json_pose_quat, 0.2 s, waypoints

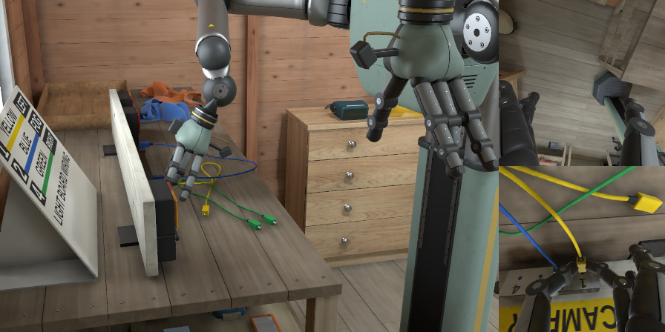R 542 -214 55, 51 -4 -86, 13 99 3, 9, tips 0 -14 145, 23 78 145, 0 12 146, -23 77 145. L 435 469 325, 0 0 -100, 0 -100 0, 126, tips 0 76 145, 23 -101 130, 0 -74 147, -23 -101 130. Base. Camera 889 1013 541, -38 -86 -34, -92 40 1
{"right": {"position": [0.542, -0.214, 0.055], "rotation": [0.266, 0.067, 0.962, -0.003], "gripper": 0.009, "thumb": [0.000, -0.014, 0.145], "index": [0.023, 0.078, 0.145], "middle": [0.000, 0.012, 0.146], "ring": [-0.023, 0.077, 0.145]}, "left": {"position": [0.435, 0.469, 0.325], "rotation": [0.001, 1.000, 0.000, -0.001], "gripper": 0.126, "thumb": [0.000, 0.076, 0.145], "index": [0.023, -0.101, 0.130], "middle": [0.000, -0.074, 0.147], "ring": [-0.023, -0.101, 0.130]}, "base": [0.000, 0.000, 0.000]}

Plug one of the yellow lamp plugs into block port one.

{"right": {"position": [0.544, -0.215, 0.055], "rotation": [0.266, 0.066, 0.962, -0.003], "gripper": 0.000, "thumb": [0.000, -0.005, 0.141], "middle": [0.000, -0.003, 0.140]}, "left": {"index": [0.023, -0.103, 0.129], "ring": [-0.023, -0.103, 0.129]}}
